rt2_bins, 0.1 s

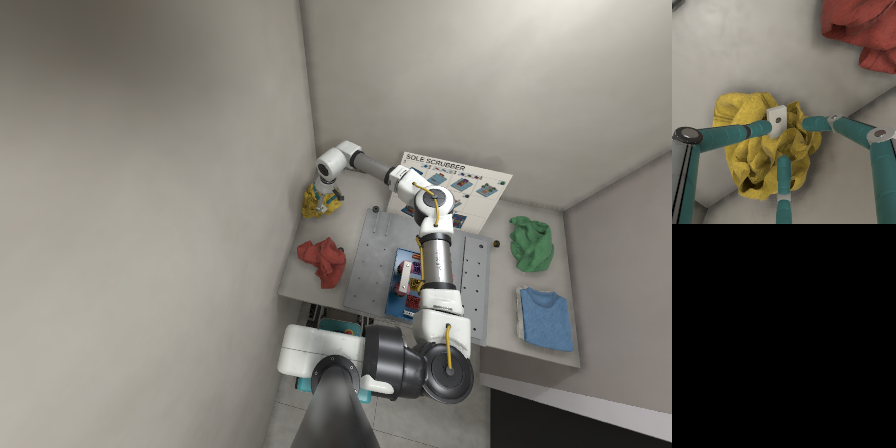R 574 154 897, 1 14 -99, -34 93 13, 40, tips 0 -22 200, 25 14 200, -25 14 199. Base. Camera 48 6 1910, 40 7 -92, 16 -99 0

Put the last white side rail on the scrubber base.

0 128 128 128 128 128 128 197 128 128 128 128 128 128 128 128 128 128 128 128
